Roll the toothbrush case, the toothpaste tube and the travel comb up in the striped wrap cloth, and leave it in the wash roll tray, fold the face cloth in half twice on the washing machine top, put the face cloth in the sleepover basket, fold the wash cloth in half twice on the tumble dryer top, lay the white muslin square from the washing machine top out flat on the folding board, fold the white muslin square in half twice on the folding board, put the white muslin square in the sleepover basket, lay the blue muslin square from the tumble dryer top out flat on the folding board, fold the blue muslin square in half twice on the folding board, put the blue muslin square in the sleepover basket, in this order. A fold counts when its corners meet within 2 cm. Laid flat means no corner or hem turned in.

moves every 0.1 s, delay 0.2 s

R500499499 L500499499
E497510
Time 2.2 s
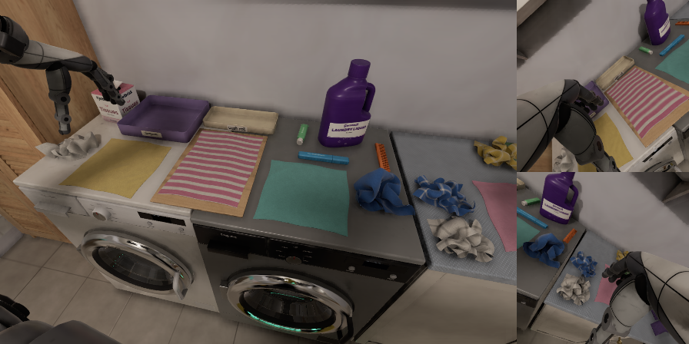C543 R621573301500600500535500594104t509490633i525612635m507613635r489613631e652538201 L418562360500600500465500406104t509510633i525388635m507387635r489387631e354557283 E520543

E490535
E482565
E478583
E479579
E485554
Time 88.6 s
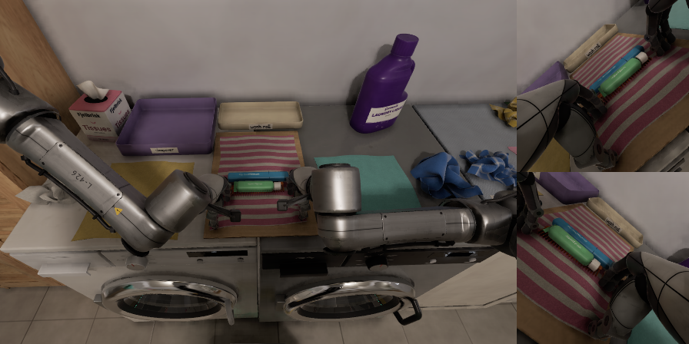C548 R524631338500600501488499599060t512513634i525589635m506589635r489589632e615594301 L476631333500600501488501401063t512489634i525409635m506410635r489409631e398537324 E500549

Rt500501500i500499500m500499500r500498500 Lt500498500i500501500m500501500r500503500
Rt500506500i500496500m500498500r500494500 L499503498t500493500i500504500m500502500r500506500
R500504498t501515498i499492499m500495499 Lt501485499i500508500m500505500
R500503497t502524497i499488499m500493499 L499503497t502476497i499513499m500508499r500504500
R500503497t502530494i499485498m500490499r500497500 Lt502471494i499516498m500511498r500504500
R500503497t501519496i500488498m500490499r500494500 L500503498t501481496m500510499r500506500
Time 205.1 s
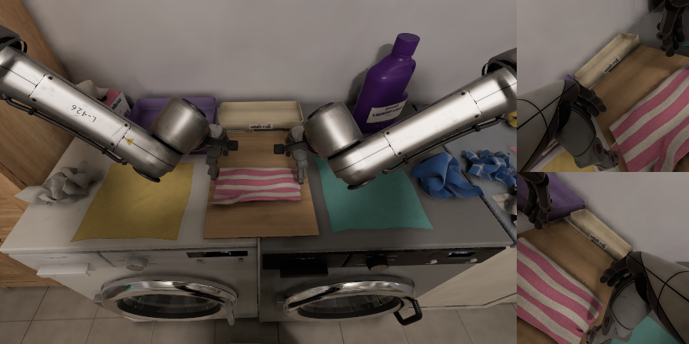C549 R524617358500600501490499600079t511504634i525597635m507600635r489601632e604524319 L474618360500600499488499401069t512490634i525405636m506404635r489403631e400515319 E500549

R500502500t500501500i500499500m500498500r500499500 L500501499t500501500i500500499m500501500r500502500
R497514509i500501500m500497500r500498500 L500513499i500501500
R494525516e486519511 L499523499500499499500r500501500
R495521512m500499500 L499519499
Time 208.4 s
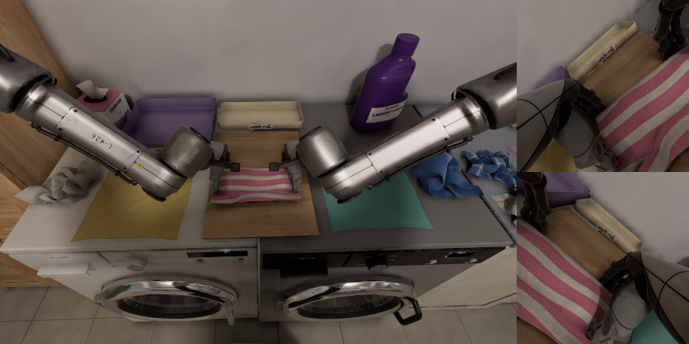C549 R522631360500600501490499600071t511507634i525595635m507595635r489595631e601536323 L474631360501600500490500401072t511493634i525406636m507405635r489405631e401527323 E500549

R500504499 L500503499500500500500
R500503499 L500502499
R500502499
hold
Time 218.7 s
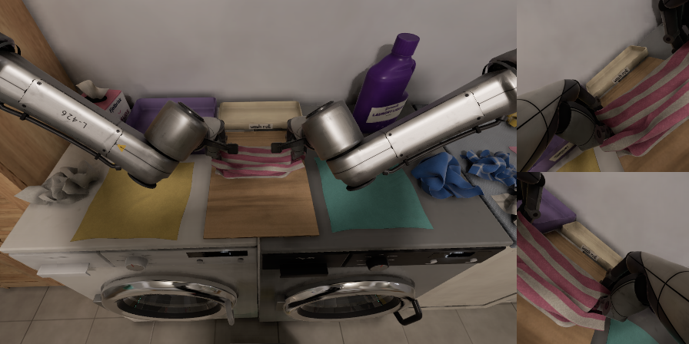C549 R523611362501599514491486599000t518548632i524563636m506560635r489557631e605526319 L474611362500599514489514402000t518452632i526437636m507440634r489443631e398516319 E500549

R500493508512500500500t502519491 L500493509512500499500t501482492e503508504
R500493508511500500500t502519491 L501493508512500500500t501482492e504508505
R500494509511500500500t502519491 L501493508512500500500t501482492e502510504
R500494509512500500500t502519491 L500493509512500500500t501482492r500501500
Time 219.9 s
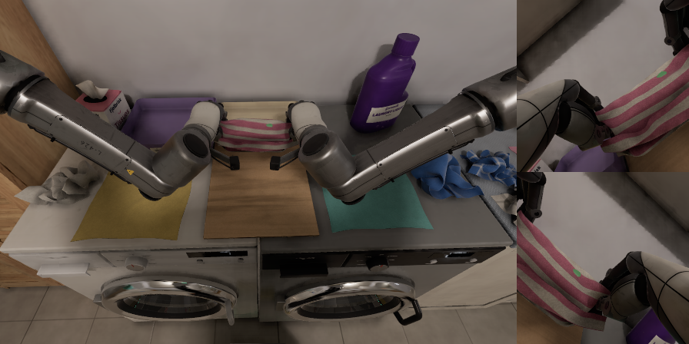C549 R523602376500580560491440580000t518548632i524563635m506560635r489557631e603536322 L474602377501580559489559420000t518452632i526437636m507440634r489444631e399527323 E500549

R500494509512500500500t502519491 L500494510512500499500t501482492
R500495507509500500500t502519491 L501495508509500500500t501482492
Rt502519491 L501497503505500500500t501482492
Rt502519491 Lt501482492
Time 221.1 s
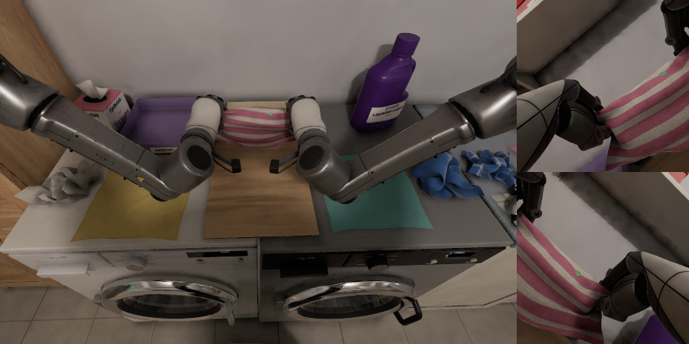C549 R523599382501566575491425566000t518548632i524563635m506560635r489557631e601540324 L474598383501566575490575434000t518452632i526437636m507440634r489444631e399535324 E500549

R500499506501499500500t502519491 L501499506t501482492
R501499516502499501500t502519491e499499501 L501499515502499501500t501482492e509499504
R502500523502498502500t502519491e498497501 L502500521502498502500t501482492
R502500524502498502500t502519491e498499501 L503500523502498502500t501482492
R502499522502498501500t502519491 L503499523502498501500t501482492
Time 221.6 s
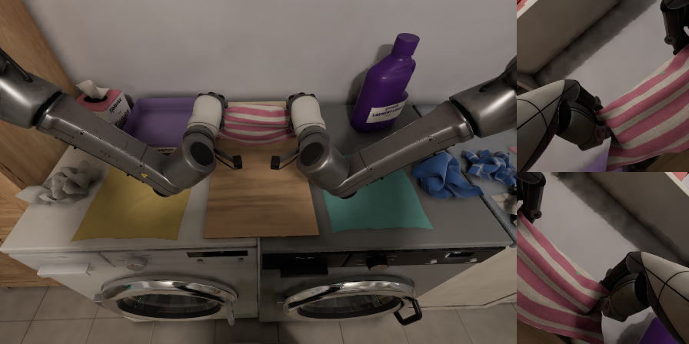C549 R523599387499565576491424564000t518548632i524563635m506560635r489557631e601541324 L475599387499565576490575435000t518452632i526437636m507440634r489444631e400536324 E500549

R502499521502498501500t502519491 L502499522503498501500t501482492
R502499522502498502500t502519491 L502499522503499501500t501482492
R501499523502498502500t502519491e497503502 L502500523502499501500t501482492e512504505
R501500523502498501500t502519491e495502503 L502499523502498501500t501482492e512503505
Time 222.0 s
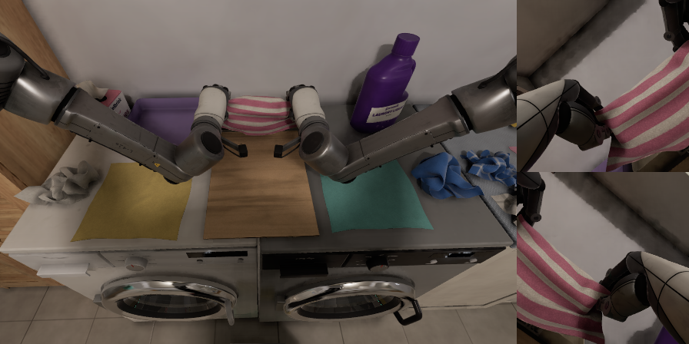C549 R524599397496563578490422562000t518548632i524563635m506560635r489557631e601541324 L475599397496563578490577437000t518452632i526437636m507440634r489444631e404536326 E500549

R502500522502498501500t502519491e496504503 L502499522503498502500t501482492e513505505
R501500522502498502500t502519491e495505503 L502500522503498502500t501482492e512507505
R502499522501498502500t502519491 L502500522502498501500t501482492e513507505
R502499522501498501500t502519491 L502500522502498501500t501482492e513507505
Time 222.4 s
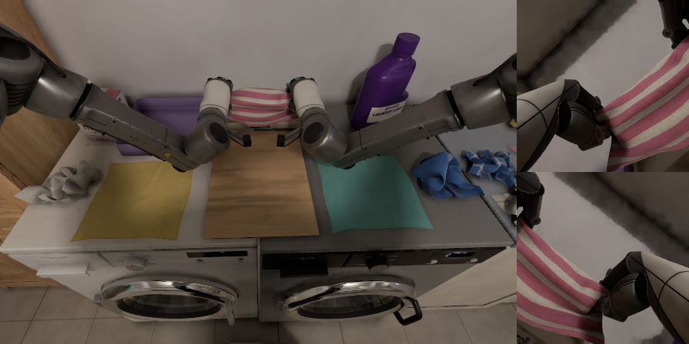C549 R525599407493561579490420560000t518548632i524563635m506560635r489557631e600541324 L476599408492560579489579439000t518452632i526437636m507440634r489444631e409538328 E500549

R502499522502498501500t502519491 L502499522503498501500t501482492e514508505
R502501522502498501500t502519491 L502500522503499501500t501482492e515509505
R501503521502499501500t502519491 L501503522502499501500t501482492
R501503522502499501500t502519491 L501504522502499501500t501482492
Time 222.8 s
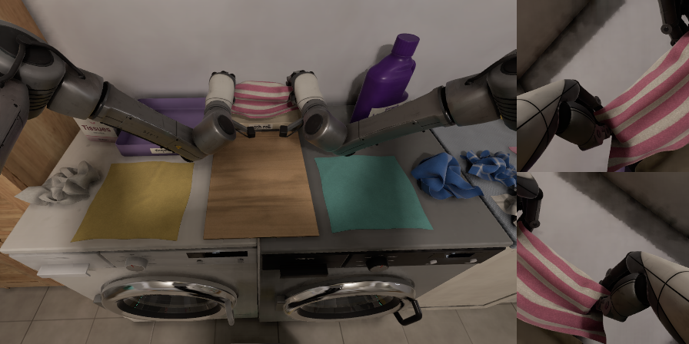C549 R525600418489559580490419558000t518548632i524563635m506560635r489557631e597543325 L477600418489558581490581442000t518452632i526437636m507440634r489444631e414540330 E500549

R501505522502499501500t502519491 L501506521502499501500t501482492
R501505521502499501500t502519491 L501505521502499500500t501482492
R500504520502499501500t502519491 L501504521502499500500t501482492e517515504
R499504520502499501500t502519491e489523503 L500504522503499500500t501482492e519514503
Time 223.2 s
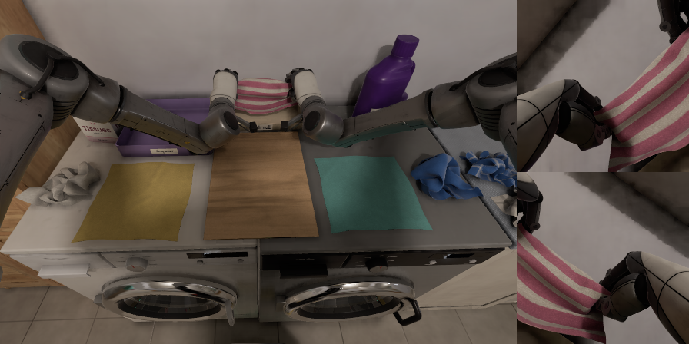C549 R526603428487557581490418556000t518548632i524563635m506560635r489557631e594548326 L477603428487555582489582443000t518452632i526437636m507440634r489444631e419546331 E500549

R500505521502499501500t502519491 L501505521t501482492
R500510517t502519491 L501510516502500501500t501482492
R500516510t502519491 L500517510t501482492
R499520505t502519491 L500521505500500500500t501482492e508532498
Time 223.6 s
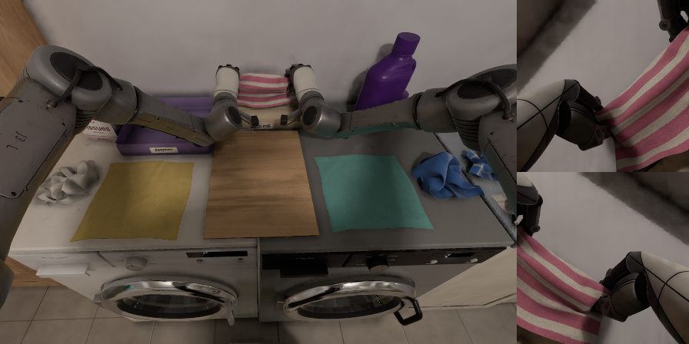C549 R526605437486555583490416554000t518548632i524563635m506560635r489557631e590555327 L477604438486553584490583446000t518452632i526437636m507440634r489444631e425550332 E500549

R499521503t502519491 L500522503t501482492
R499515502t502519491 L499516501t501482492
Rt502519491 L500506500t501482492
Rt502519491 Lt501482492
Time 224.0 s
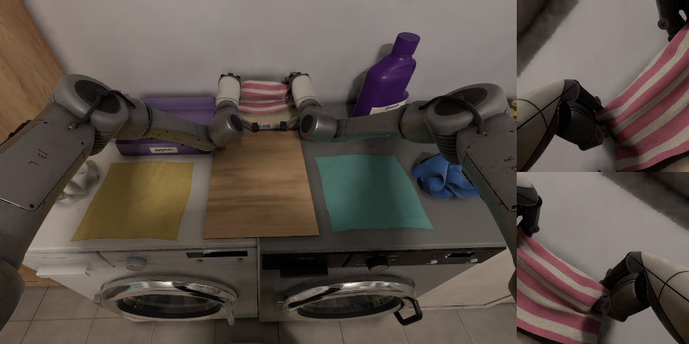C549 R526613440485554583490416554000t518548632i524563635m506560635r489557631e586562328 L478613441486553584490583446000t518452632i526437636m507440634r489444631e428561332 E500549

Rt502519491 Lt501482492
Rt502519491 Lt501482492
Rt502519491 Lt501482492
Rt502519491 Lt501482492
R498500500t502519491 Lt501482492
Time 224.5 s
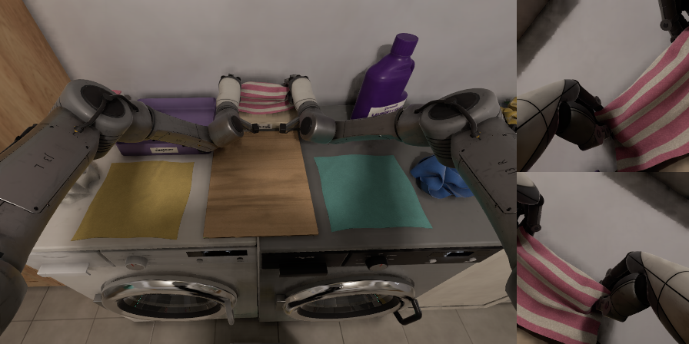C548 R526614441485554583490416553000t518548632i524563635m506560635r489557631e584565329 L478613442486552584490584446000t518452632i526437636m507440634r489444631e429563333 E500549

R498501499t502519491 L499504498t501482492
R498502497498500500500t502519491 L498506495498500500500t501482492
R498503494497500500500t502519491 L498508492497500500500t501482492
R497503492496500499500t502519491 L499509490496500500500t501482492
R498504492496501499500t502519491 L499508489496500499500t501482492
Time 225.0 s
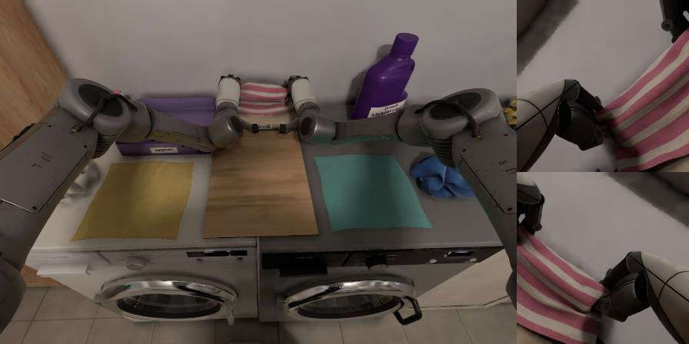C549 R526615440485556582491417555000t518548632i524563635m506560635r489557631e584565329 L477614441486553583489583445000t518452632i526437636m507440634r489444631e429562333 E500549

R498503492497500500500t502519491e501497500 L499505490496500499500t501482492
R499502491497500500500t502519491e501496500 L500502490497500500500t501482492
R500500490497500500500t502519491e501496500 L501501489497500500500t501482492
R500501490497500500500t502519491 L500502489497500500500t501482492
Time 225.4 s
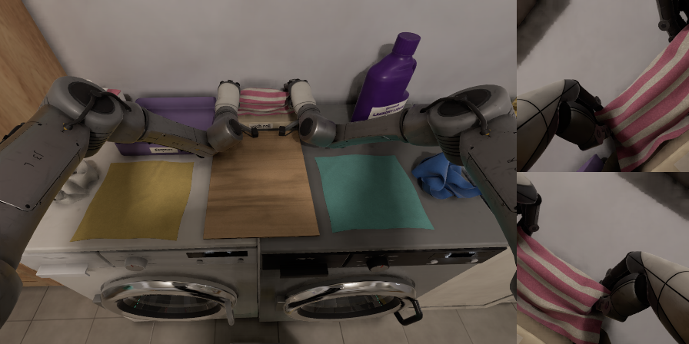C549 R526617436486560579490420559000t518548632i524563635m506560635r489557631e587563327 L477618436486558580490580441000t518452632i526437636m507440634r489444631e426561331 E500549

R499503491497500500500t502519491 L500502491497500500500t501482492
R499504493497500500500t502519491 L500503493497500500500t501482492
Rt502519491 L500501495t501482492
Rt502519491 Lt502482492
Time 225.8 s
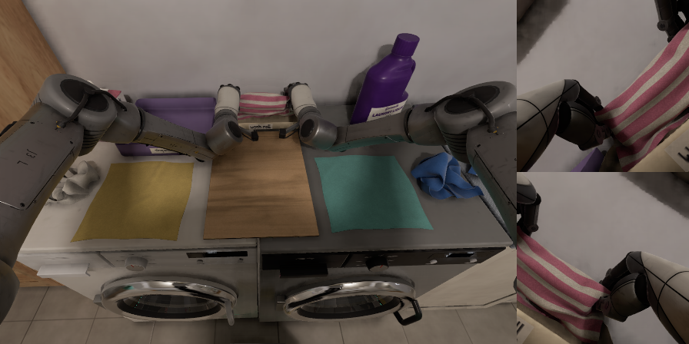C549 R526619433486564576490423563000t518548632i524563635m506560635r489557631e589561327 L477620433486561578490577437000t518452632i526437636m507440634r489444631e424560331 E500549

Rt502519491 Lt502482492
Rt502519491 Lt502482492
R500499497t502519491 L500500498499500500500t502482492
R500501494498500500500t502519491 L501500495497500500500t502482492
R500502492496500501500t502519491 L501500492495500500500t502482492
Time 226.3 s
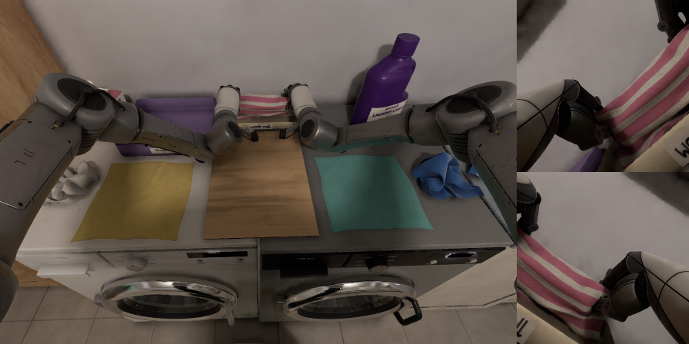C549 R526620432486564575490423563000t518548632i524563635m506560635r489557631e589561327 L477620432486562577490576436000t518452632i526437636m507440634r489444631e423560331 E500549

R500502491495500501500t502519491 L501500491494501500500t502482492
R500502491495499500500t502519491 L501501493494501500500t502481492
R499502493495499500500t502519491 L501501497494500500500t502481492e503493501
R500502496495500500500t502519491 L501501500493500500500t502481491m499505498
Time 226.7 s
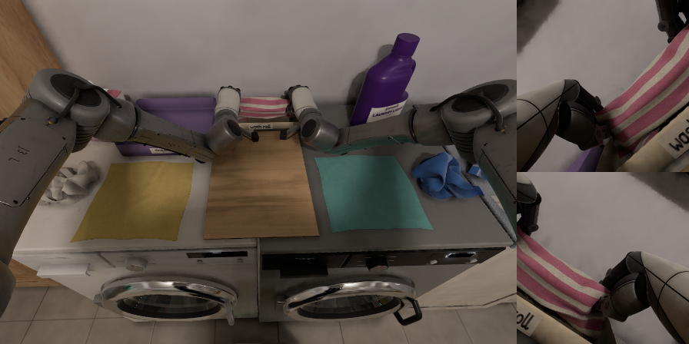C549 R526621430486568572491426567000t518548632i524563635m506560635r489557631e591560326 L478621430486567573489572432000t518452632i526437636m507440634r489444631e422558331 E500549

R500502500493500500500t502519491 L501501503492500500500t502481491i496516494
R500501504492500500500t502519491 L500502505492500500500t502481491
R499501505492500500500t502519491e491493504 L500501505493500500500t502481491
R499502505492500500500t502519491 L500500505493500500500t502481491
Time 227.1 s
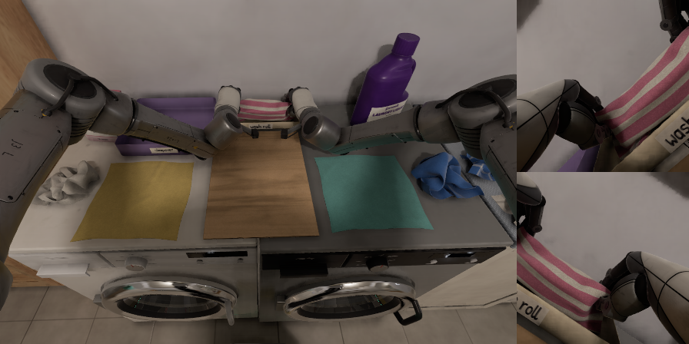C549 R526623428485573566490432573000t518548632i524563635m506560635r489557631e592558326 L478622430486574566489565425000t518452632i526437636m506441634r489444631e422554332 E500549

R499501505492500500500t502519491 L500501504493500499500t502481491
R499501505493500500500t502519491 L500502504493500499500t502481491
R500502504493501499500t502519491 L500502504493500499500t502481491
R500503504492501499500t502519491 L500501504493500499500t502481491
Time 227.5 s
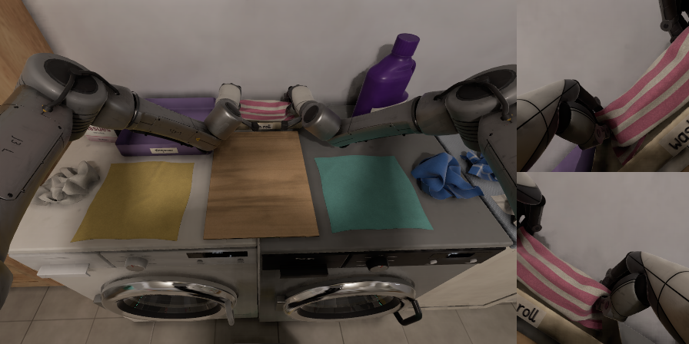C549 R526624431485581557490441581000t518548632i524563635m506560635r489557631e590554328 L478624432486581558489556418000t518452632i525437636m506441634r489444631e423553332 E500549

R499502504492501499500t502519491 L499501504493500499500t502481491
R499502504492501499500t502519491 L499502503493501499500t502481491
R499502504492501498500t502519491 L500502503493501499500t502481491
R499501504494500498500t502519491 L500501503494500499500t502481491
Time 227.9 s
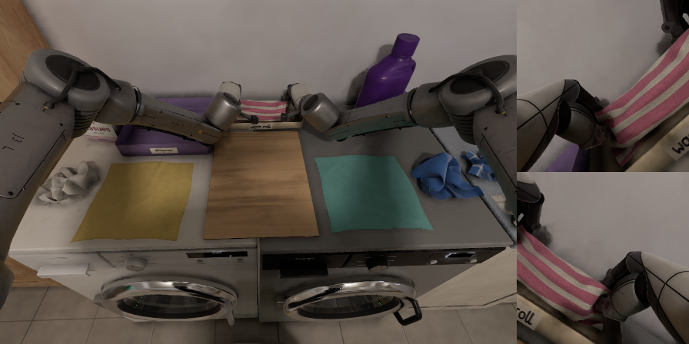C549 R526626433486587548491451587000t518548632i524563635m506560635r489557631e586552329 L478625434487586549489548413000t518452632i525437636m506442634r489444631e425551332 E500549

R499500501497500499500t502519491 L500500501t502481491
Rt502519491 L500500499499500500500t502481491
Rt502519491 Lt502481491
Rt502519491 Lt502481491
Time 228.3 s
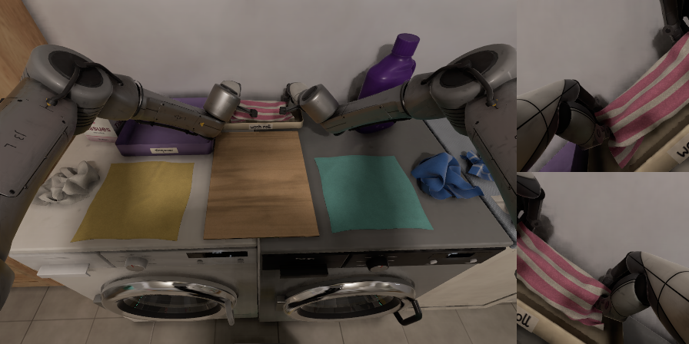C549 R526628435488591540490459591000t518548632i524563635m506560635r489557631e583549330 L478627435489590542489540409000t518452632i525437636m506442634r489444631e426550333 E500549

Rt502519491 Lt502481491
Rt502519491 Lt502481491
Rt502519491 Lt502481491
Rt502519491 Lt502481491
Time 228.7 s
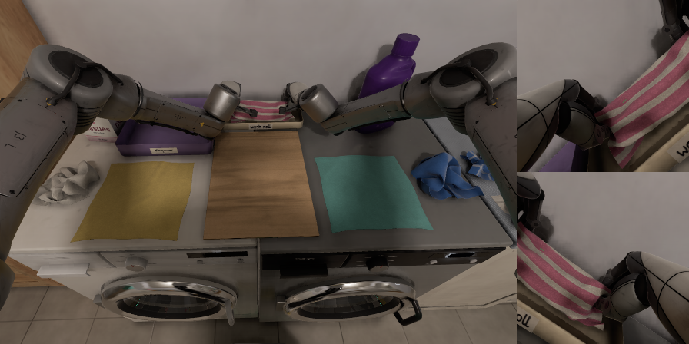C549 R526627434488591540490459591000t518548632i524563635m506560635r489557631e582549330 L478627435489590541489540409000t518452632i525437636m506442634r489444631e426550333 E500549

Rt501514494i499488496m500495498r500501500 L500500499t501485494i497514495m500503499r500499500
R499500499499500500500t499503499i500493498m500498500r500503500 L500502499499500500500t500496498i498508497m500500501r500497500
R499501499498500500500t498490502i500501500m500504501r500507500 L500503499t498509501i500499499m500494501r500492500
R498501499t498488502i500502500r500507500 L500503499499500499500t498511501i500498499m500494501r500492500e507503501
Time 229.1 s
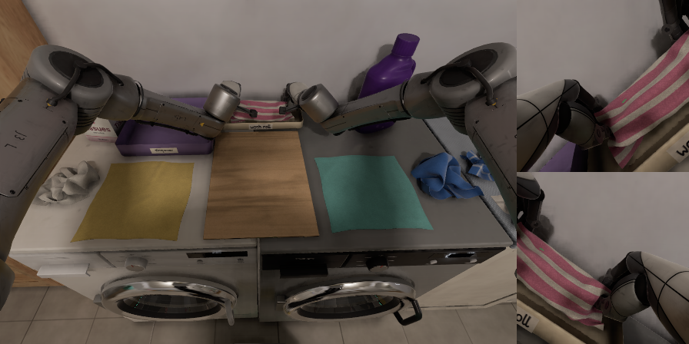C549 R526628434488591540491459591000t518548632i525563636m507560635r489558631e582549330 L478627435489590541489540409000t518453633i525437636m506442634r489443631e426550333 E500549

R498500499499500499500t498488502m500504500 L499501498499500499500t498511502i500497500m501494501e505501501
R500500499t499492501 L499499498t499508502m500498501
Rt499495500 Lt499505501
Rt500499500
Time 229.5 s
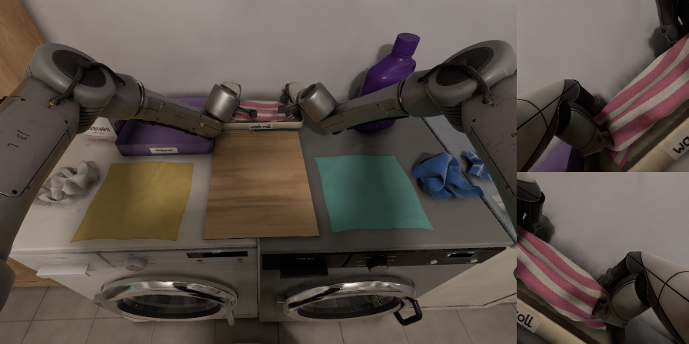C549 R525628435489592538490461592013t516536635i525564635m507565635r489565631e581548331 L478628435489591540489539408013t516464634i525435635m507435635r489435631e427549333 E500549

Rt500502500 Lt500501500
Rt501503500
Lt500499500
Rt500498500i500503500m500503500r500503500 Lt500502500i500497500m500497500r500497500
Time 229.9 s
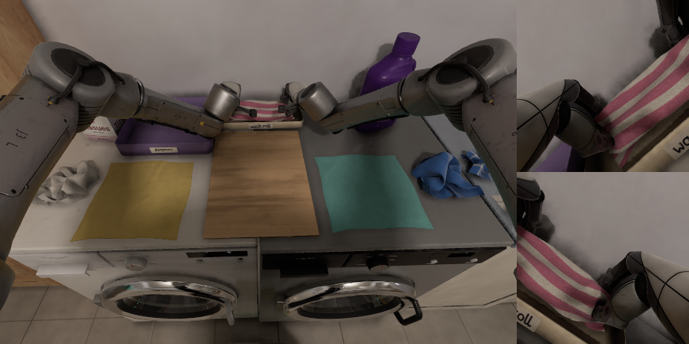C549 R526628435489592538490461592014t516534635i525565636m507565635r489565631e581547331 L478628435489591540489539408016t516467635i525435635m506435636r489435631e427549333 E500549

R500498499r500504500
Rt500498500m500502500r500502500 L499498499r500497500
R501497499t499496500i500504500m500504500r500504500 Lt499505499i500495500m500496500r500495500
Rt500498500i500502500m500502500r500502500 Lt500502499i500498500m500498499r500498500
